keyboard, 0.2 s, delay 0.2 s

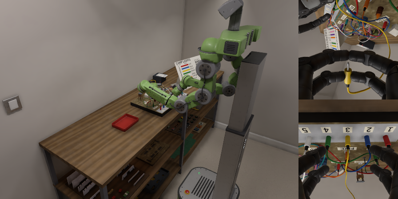R 169 813 1559, -49 80 35, -58 0 -81, 70, tips 18 -43 146, 18 43 147, -18 46 146, -18 -43 146. L 60 709 1547, 39 42 82, -91 31 27, 0, tips 18 6 130, 18 -5 130, -18 -12 128, -18 11 129. Base. Camera 921, 0 47 89, 100 0 0

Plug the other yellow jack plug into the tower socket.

R> d4 r36 w13 k1 e2 l1
